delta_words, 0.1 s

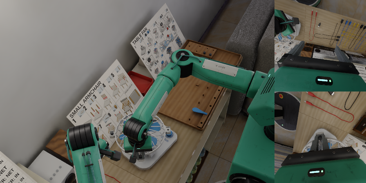R -103 1123 583, 0 100 0, -100 0 -2, 13. L -224 894 420, 0 100 0, -48 0 -88, 110. Base. Camera 1322, -8 76 64, 99 10 0

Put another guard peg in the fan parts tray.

R right 1 up 10 near 1 tipaway 0 close 13 L right 1 tipaway 0 B500500500
